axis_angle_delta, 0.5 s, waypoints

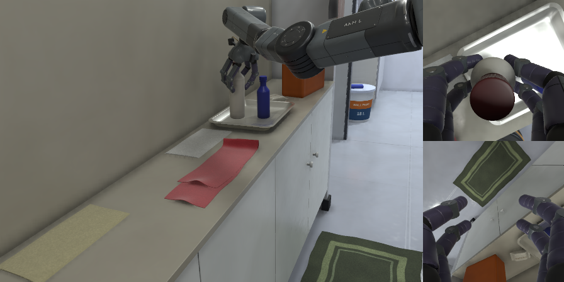R 644 -39 1124, 0 0 -100, 0 100 0, 79, tips 22 -49 176, 22 49 176, -22 49 176, -22 -49 176. L 885 377 1006, 38 11 -92, 29 -96 0, 30, tips 23 24 175, 22 -26 175, -22 -32 176, -22 32 176. Camera -434 884 1320, 89 -26 -36, -31 -95 -7

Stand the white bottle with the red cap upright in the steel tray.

right position: 0.0 0.0 0.0; gripper: 8.0; thumb: 0.0 0.0 0.0; index: 0.0 0.1 0.0; middle: 0.0 0.1 0.0; ring: 0.0 -0.1 0.0
left position: 0.0 0.0 -2.1; gripper: 1.6; thumb: -0.1 -1.3 -0.4; index: 0.0 2.2 -0.8; middle: 0.0 3.1 -1.1; ring: 0.0 -3.0 -1.1
